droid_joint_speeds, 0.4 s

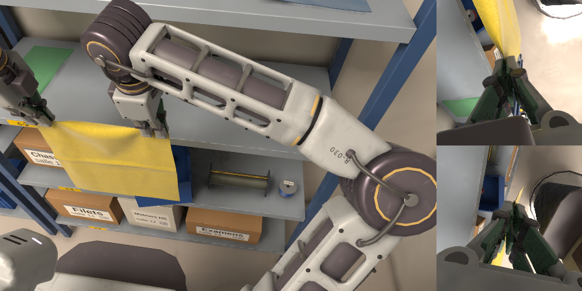R joints 140 35 -93 107 -53 100 -15, 393 -61 577, 18 -1 -98, -98 0 -18, 3. L joints 127 52 -78 115 121 -112 -20, 389 182 576, 18 0 -98, -98 1 -18, 3. Torso joints 192. Camera 12 -230 1032, 62 6 -78, 13 -99 3

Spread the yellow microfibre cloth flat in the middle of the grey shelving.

[-0.01, 0.00, -0.01, 0.01, -0.01, -0.01, 0.00, 0.96, -0.01, 0.00, -0.01, 0.00, -0.01, 0.01, 0.00, 0.95, 0.000]
